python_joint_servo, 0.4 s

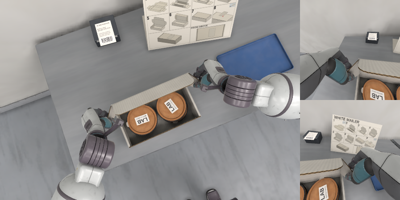R joints 101 40 -69 108 51 -90 97, 781 -81 192, 0 33 -94, 86 -48 -16, 3, tips 24 45 154, 30 73 156, 6 64 152. L joints 99 61 -67 107 60 -77 82, 780 304 190, 1 -34 -94, -85 -51 17, 2, tips 23 -44 154, 29 -71 156, 6 -64 153. Torso joints 421. Base. Camera 636 189 1079, 17 -7 -98, -39 -92 0
right.servo_j([1.767, 0.690, -1.200, 1.880, 0.895, -1.569, 1.695])
right.gripper.move(0.003)
right.move_thumb(0.024, 0.045, 0.154)
right.move_index(0.030, 0.073, 0.156)
right.move_middle(0.006, 0.064, 0.152)
left.servo_j([1.734, 1.064, -1.163, 1.867, 1.049, -1.351, 1.438])
left.gripper.move(0.002)
left.move_thumb(0.023, -0.044, 0.154)
left.move_index(0.029, -0.071, 0.156)
left.move_middle(0.006, -0.064, 0.153)
torso.move(0.421)
base.move(0.000, 0.000, 0.000)

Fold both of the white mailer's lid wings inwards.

right.servo_j([1.739, 0.834, -1.176, 1.952, 0.935, -1.360, 1.442])
right.gripper.move(0.024)
right.move_thumb(0.022, 0.034, 0.153)
right.move_index(0.030, 0.083, 0.155)
right.move_middle(0.006, 0.080, 0.154)
left.servo_j([1.688, 1.183, -1.123, 1.872, 1.165, -1.143, 1.115])
left.gripper.move(0.024)
left.move_thumb(0.022, -0.034, 0.153)
left.move_index(0.029, -0.081, 0.154)
left.move_middle(0.006, -0.080, 0.154)
